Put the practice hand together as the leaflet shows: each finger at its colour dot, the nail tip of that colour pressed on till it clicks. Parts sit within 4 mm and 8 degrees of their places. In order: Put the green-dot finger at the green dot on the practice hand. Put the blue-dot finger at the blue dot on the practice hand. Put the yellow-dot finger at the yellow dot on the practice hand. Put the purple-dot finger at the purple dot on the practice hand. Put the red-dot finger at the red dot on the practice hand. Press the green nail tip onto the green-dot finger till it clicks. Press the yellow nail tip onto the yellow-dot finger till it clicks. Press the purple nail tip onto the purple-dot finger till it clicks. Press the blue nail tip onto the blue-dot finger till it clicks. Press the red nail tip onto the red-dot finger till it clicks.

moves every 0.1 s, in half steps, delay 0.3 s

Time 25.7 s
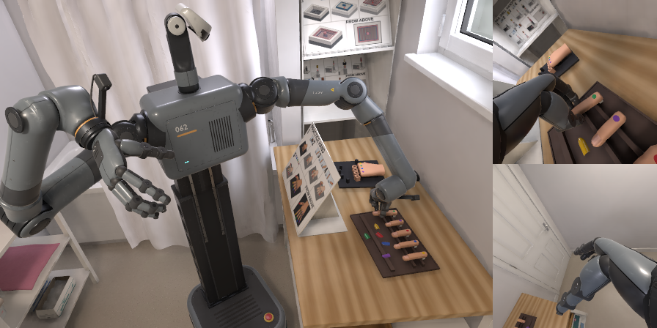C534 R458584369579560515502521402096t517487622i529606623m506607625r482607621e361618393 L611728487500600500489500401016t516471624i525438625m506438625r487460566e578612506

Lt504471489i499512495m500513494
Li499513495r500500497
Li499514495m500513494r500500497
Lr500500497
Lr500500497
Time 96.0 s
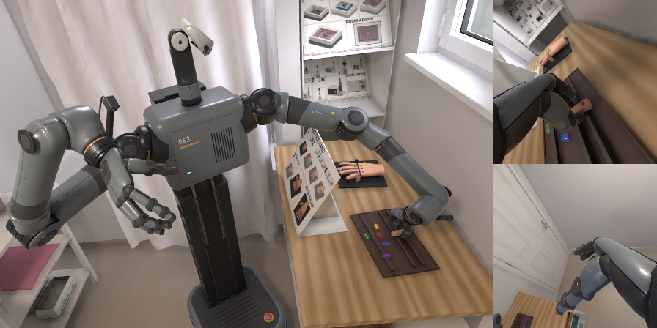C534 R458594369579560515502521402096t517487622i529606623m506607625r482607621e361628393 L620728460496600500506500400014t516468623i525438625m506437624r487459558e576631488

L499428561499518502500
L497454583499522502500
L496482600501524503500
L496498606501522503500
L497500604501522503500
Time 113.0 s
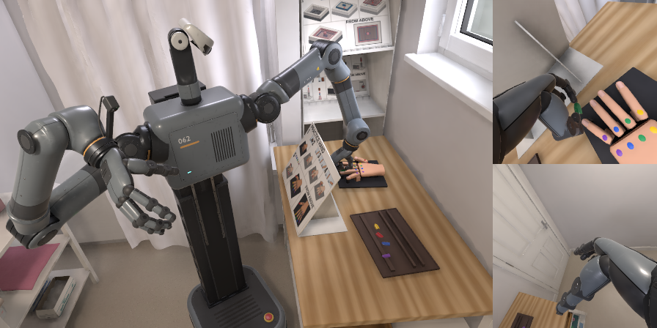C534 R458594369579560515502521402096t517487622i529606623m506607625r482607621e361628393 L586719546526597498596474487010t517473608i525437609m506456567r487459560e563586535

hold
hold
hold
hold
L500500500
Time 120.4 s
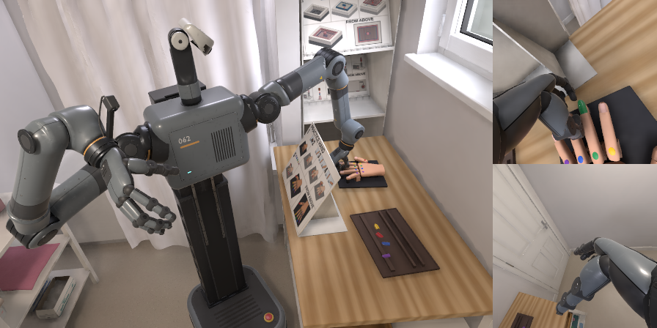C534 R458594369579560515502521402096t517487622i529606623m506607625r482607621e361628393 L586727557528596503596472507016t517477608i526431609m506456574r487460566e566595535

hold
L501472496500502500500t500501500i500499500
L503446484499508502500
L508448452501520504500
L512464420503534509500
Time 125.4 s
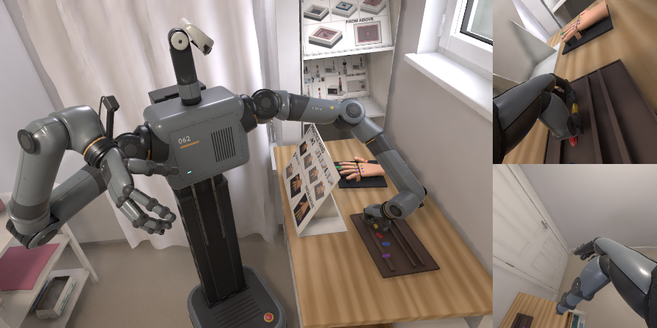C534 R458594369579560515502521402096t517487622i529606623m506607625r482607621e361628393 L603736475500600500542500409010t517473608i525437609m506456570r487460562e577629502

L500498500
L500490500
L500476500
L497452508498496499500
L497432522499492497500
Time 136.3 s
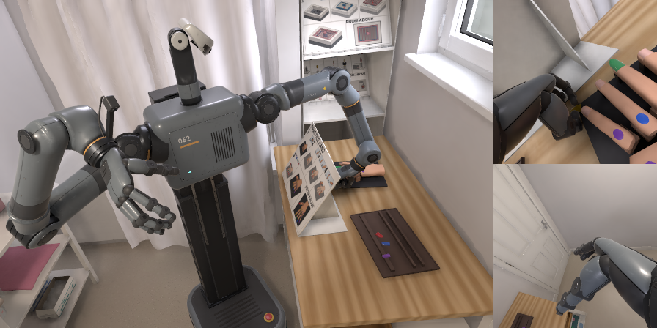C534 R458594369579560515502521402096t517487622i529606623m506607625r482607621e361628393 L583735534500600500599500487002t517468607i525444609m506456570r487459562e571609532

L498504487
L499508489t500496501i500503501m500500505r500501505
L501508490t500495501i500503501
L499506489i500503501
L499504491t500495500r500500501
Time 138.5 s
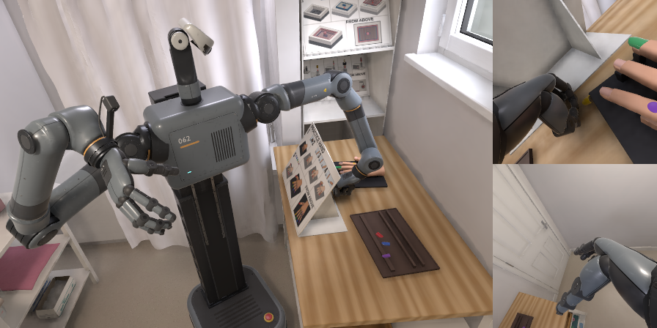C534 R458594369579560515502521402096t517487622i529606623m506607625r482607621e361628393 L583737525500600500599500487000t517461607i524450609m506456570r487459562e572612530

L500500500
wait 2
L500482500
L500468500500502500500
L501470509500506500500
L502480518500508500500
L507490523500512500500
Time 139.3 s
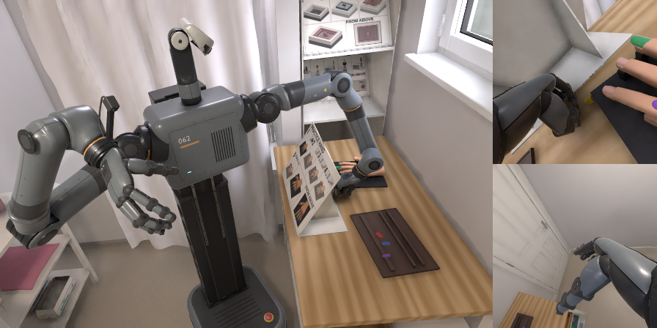C534 R458594369579560515502521402096t517487622i529606623m506607625r482607621e361628393 L583736524500600500599500487000t517461607i524450609m506456570r487459562e572610530

L506498525499514502500
L506500525501514503500
L506500525502514501500
L506500525500514500500
L506500525500512500500
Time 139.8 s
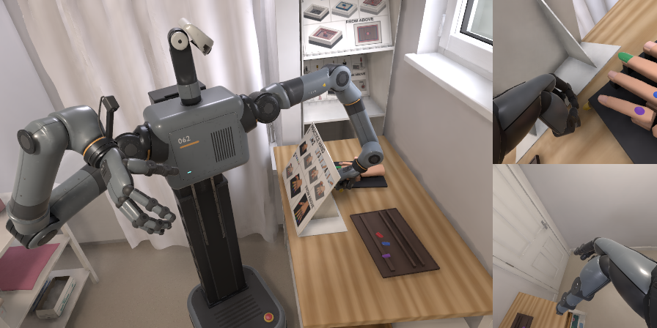C534 R458594369579560515502521402096t517487622i529606623m506607625r482607621e361628393 L584731529500600499598500478000t517461607i524450609m506456570r487459562e571606531

L506502525500512500500
L505504523501512498500
L503510516501508498500
L500514506
L499514497
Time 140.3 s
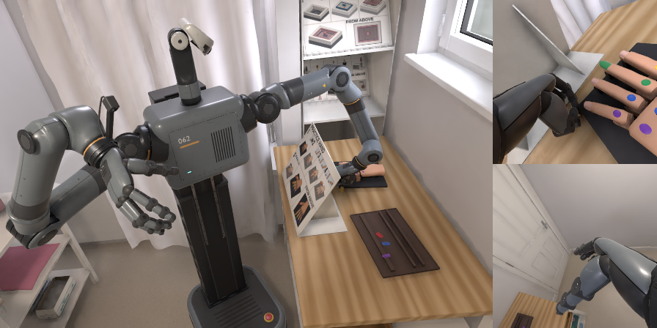C534 R458594369579560515502521402096t517487622i529606623m506607625r482607621e361628393 L585731536499600500594500466000t517461607i524450609m506456570r487459562e571607531

L497510495
L498506493
L496502492
L494500492
L496500492
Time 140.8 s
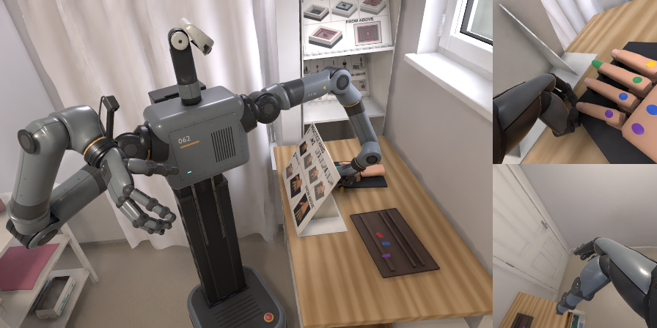C534 R458594369579560515502521402096t517487622i529606623m506607625r482607621e361628393 L586734537500600500593500463000t517461607i524450609m506456570r487459562e571609531

L496500492
L494498494
L496490494
L496480494500502500500
L494474492500504500500
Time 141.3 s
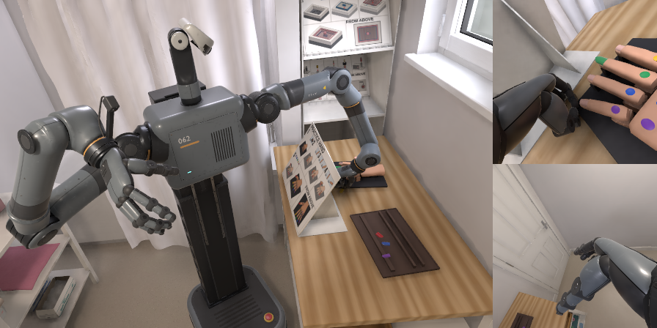C534 R458594369579560515502521402096t517487622i529606623m506607625r482607621e361628393 L585735535500600500593500463000t517461607i524450609m506456570r487459562e571609531

L491474489499506502500
L494484492
L497496495500502500500
hold
hold
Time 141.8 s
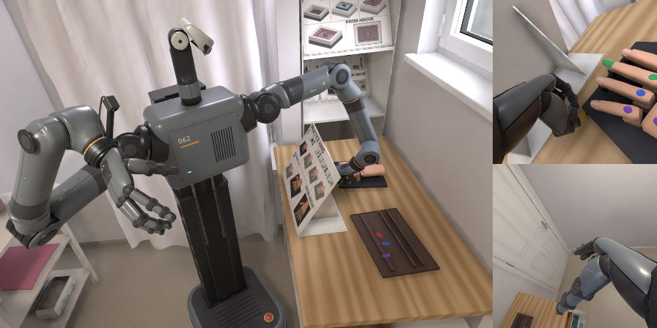C534 R458594369579560515502521402096t517487622i529606623m506607625r482607621e361628393 L583730533500600500592500460000t517461607i524450609m506456570r487459562e570604531

hold
hold
L502508501500494500500
L504516499500488500500t500501500i500498500m500500501r500501501
L503520499500484500500t500507500i501491500m500500503r500501503
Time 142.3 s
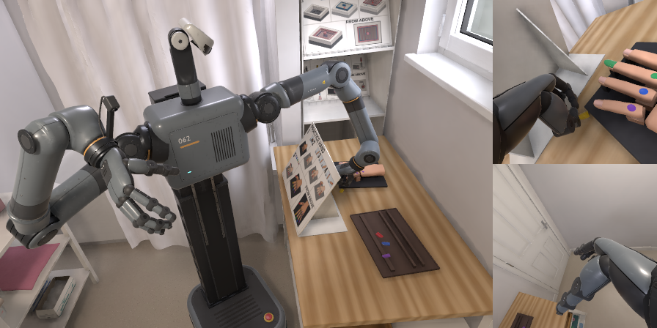C534 R458594369579560515502521402096t517487622i529606623m506607625r482607621e361628393 L583729533500600500591500459000t517461607i524450609m506456570r487459562e570603531

L503522499500486500500t500510502i501486501m500500504r500501504
L502524501500492500500t500509501
L500524500t500505500m500500502
L500518500
L501518498i500497502
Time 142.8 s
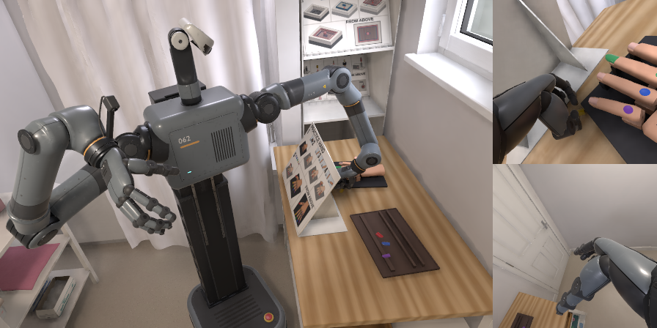C534 R458594369579560515502521402096t517487622i529606623m506607625r482607621e361628393 L583734532500600500595500469004t517469608i525439609m506456574r487460566e571608531

L503518499i500496503
L503514499498500499500i500495504
Li500494506
Li500493507
Li500492508
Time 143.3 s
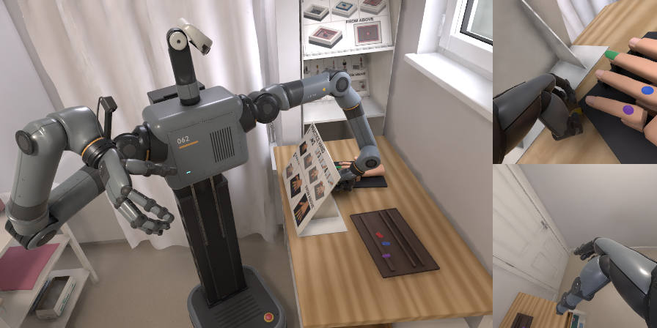C534 R458594369579559515502521402096t517487622i529606623m506607625r482607621e361628393 L583736533500600501595500470007t517472608i525439605m506456575r487460566e571611531

L503510499i500497502
Li500501499
L502502501t500497500i499505499
L504500499t500495500i499506499
L505500497t500496500i499506499
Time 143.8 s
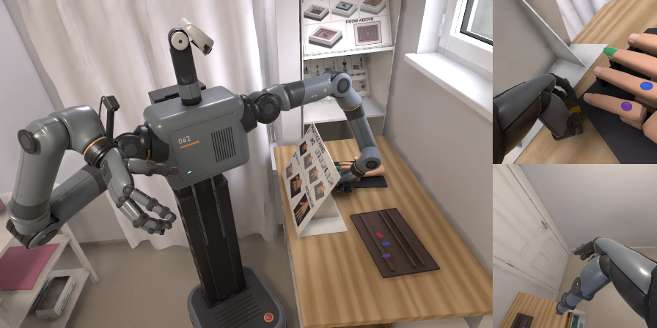C534 R458594369579560515502521402096t517487622i529606623m506607625r482607621e361628393 L583738532500600500595500470011t517472607i526433610m506456575r487460566e571612531

Li500501499
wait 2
Lt500498500
hold
Lt500497500
Lt500497500
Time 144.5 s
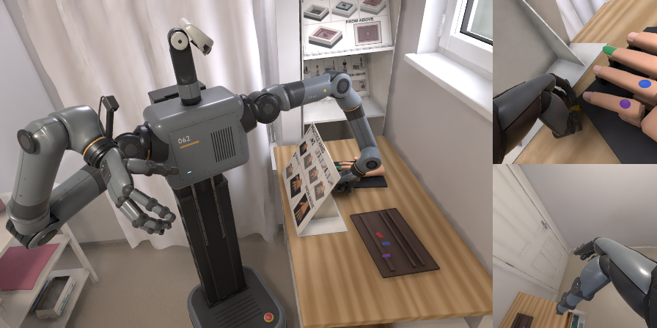C534 R458594369579560515502521402096t517487622i529606623m506607625r482607621e361628393 L584738532500600500595500470004t517467608i525437609m506456575r487460566e571612530

Li500501500
Lt500497500
hold
Lt500498500
Lt500497500
hold
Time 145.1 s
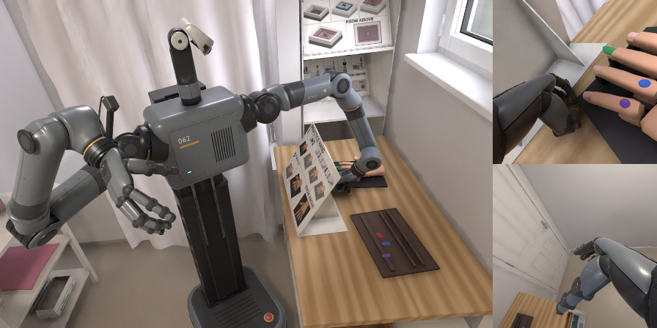C534 R458594369579560515502521402096t517487622i529606623m506607625r482607621e361628393 L584738532500600500595500470000t517463608i525436609m506456575r487460566e571612530

Lt500497500
L503500499t501500499i500503499m500500499
L504500495m500500497r500500498
L505500491500502500500r500500497
L506500494500506500500t500500499m500500497
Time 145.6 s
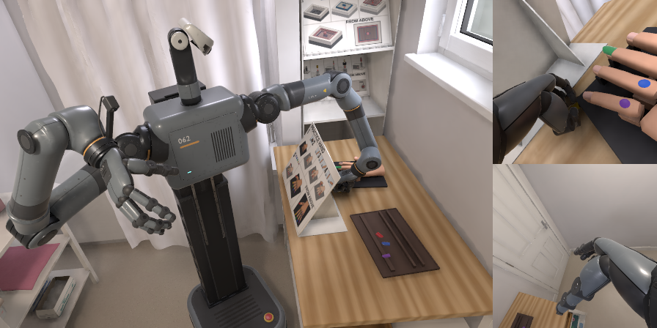C534 R458594369579560515502521402096t517487622i529606623m506607625r482607621e361628393 L584738532500600500595500470000t517460608i525436610m506456575r487460566e571612530

L506500496500508500500m500500498r500499498
L505500497500508500500
L505500497500508500500m500500499r500499499
L506500496500508500500
L506500496500508500500
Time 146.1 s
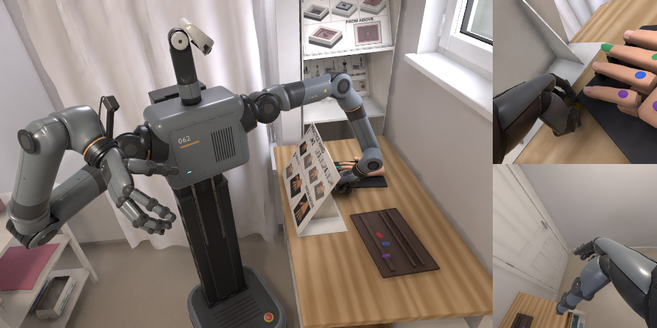C534 R458594369579560515502521402096t517487622i529606623m506607625r482607621e361628393 L585738531500600500594500467000t518462607i525438609m506456571r487460563e572612530

L506500496500508500500
L505500497500508500500
L505500497500508500500
L507500498500510500500i500502499
L509502497500510500500
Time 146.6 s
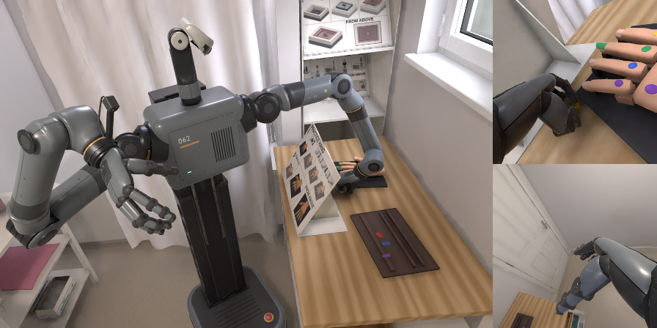C534 R458594369579560515502521402096t517487622i529606623m506607625r482607621e361628393 L587738530500600500592500460000t517461607i525438609m506456570r487459563e572613529

L509502497500508500500
L508500501500508500500
L504502499499510502500
L504502499500510500500
L504502499500508500500
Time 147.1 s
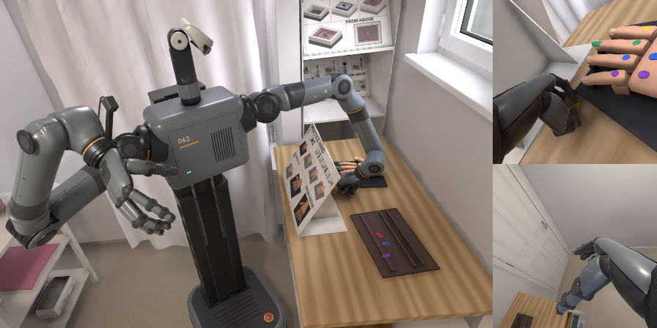C534 R458594369579559515502521402096t517487622i529606623m506607625r482607621e361628393 L588737528500600500588500453000t518461607i525438609m506456570r487459563e572613528

L505502497500508500500
L505502497500510500500
L505502497500510500500
L503502497500508500500
L504502495500508500500
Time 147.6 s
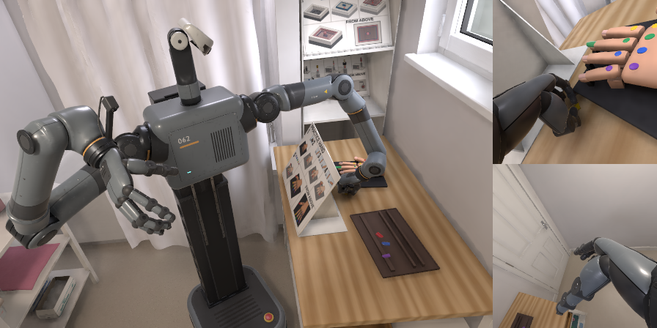C534 R458594369579559515502521402096t517487622i529606623m506607625r482607621e361628393 L589737528500600500584500446000t518461607i525439608m506456570r487459563e573614528

L504502495500508500500
L504502495499508502500
L504502495499508502500
L504502495500508500500
L504502495498508499500
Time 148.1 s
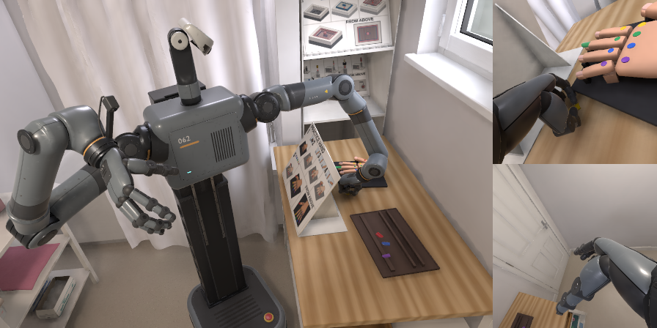C534 R458594369579560515502521402096t517487622i529606623m506607625r482607621e361628393 L590737527500600500580500439000t518461607i525439608m506456570r487459563e573614527

L504502495498508499500
L506502494500508500500
L504502495500508500500
L504502495500508500500
L504502495500508500500
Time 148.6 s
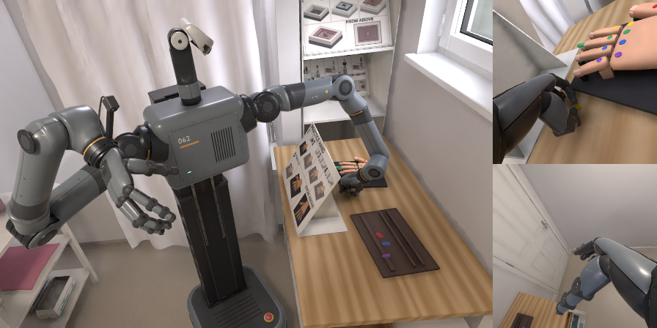C534 R458594369579560515502521402096t517487622i529606623m506607625r482607621e361628393 L591737526500600500575500434000t518461607i525439608m506456570r487459563e573614526

L506502496500508500500
L504502495500508500500
L504502495500508500500
L503502497500508500500
L504502495500508500500
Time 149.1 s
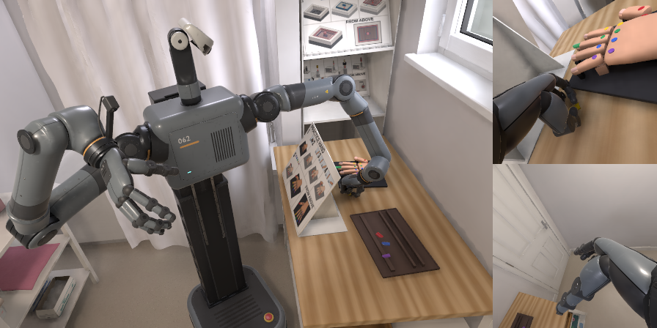C534 R458594369579560515502521402096t517487622i529606623m506607625r482607621e361628393 L593737524500600500569500428000t518461607i525439608m506456570r487459563e574614525

L504502495500510500500
L504502495500508500500
L506502496500508500500
L505502497499506502500
L503502499499504502500
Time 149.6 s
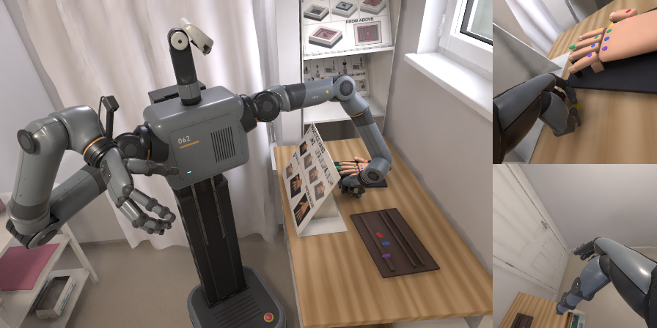C534 R458594369579560515502521402096t517487622i529606623m506607625r482607621e361628393 L594737523500600500563500423000t518461607i525439608m506456570r487459563e574614525

hold
hold
L500500500
L500498500
L500488500t500501500i500499500
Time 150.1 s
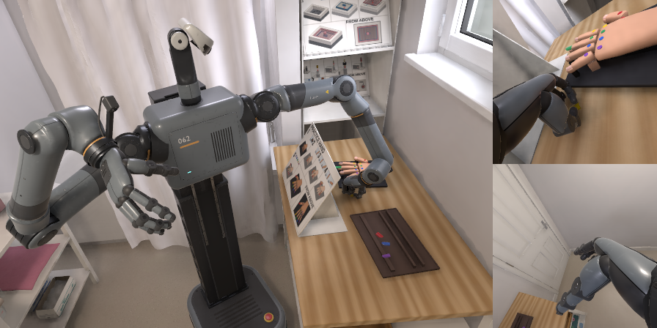C534 R458594369579560515502521402096t517487622i529606623m506607625r482607621e361628393 L594737523500600500560500420000t518461606i525439608m506456570r487459563e574614524

L500478500500496500500t500506500i500496500m500500501r500500501
L500480500500480500500t500513501i501490500m500500503r500501502
L503486499501464498500t500514501i501491501m500500504r500501503
L503492497500450500500i501495501r500501503
L503494497500442500500t500505500
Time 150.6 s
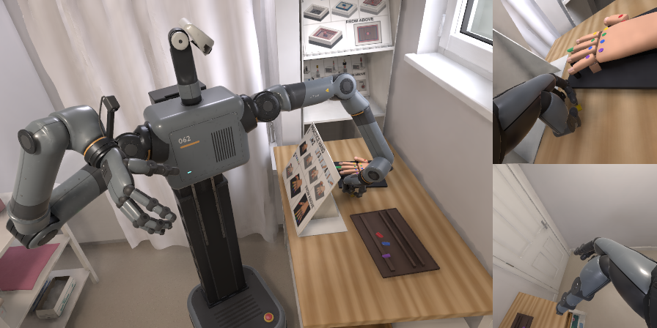C534 R458594369579560515502521402096t517487622i529606623m506607625r482607621e361628393 L594735522500600500560500420000t518462607i525438608m506456570r487459563e574612525

L503496497500440500500m500500501
L503496497500440500500t500501500e499504504
L503496497498440499500
L503496497498440499500
L503496497500440500500
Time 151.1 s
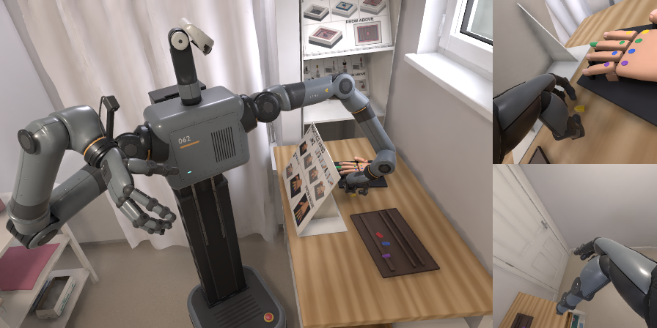C534 R458594369579560515502521402096t517487622i529606623m506607625r482607621e361628393 L595733522500600501590500456017t517476607i526430609m506456574r487460566e573613527

L505494497500440500500
L503494497498440499500
L503496499498440499500
L501496498500440500500
L501496496500442500500
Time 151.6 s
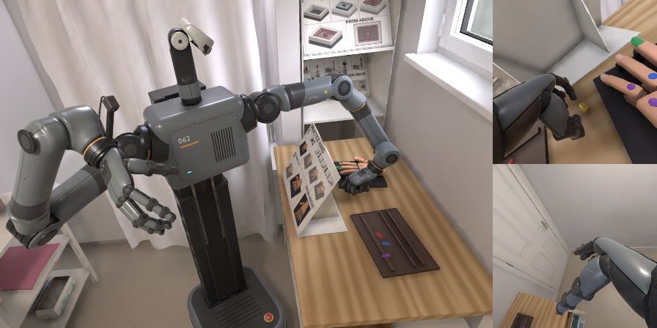C534 R458594369579560515502521402096t517487622i529606623m506607625r482607621e361628393 L596731521500600501599500512017t517477607i526430609m506456575r487460566e572614529

L503496497499450497500
L503496499499462497500
L500498500500480500500
L500500500500494500500
hold
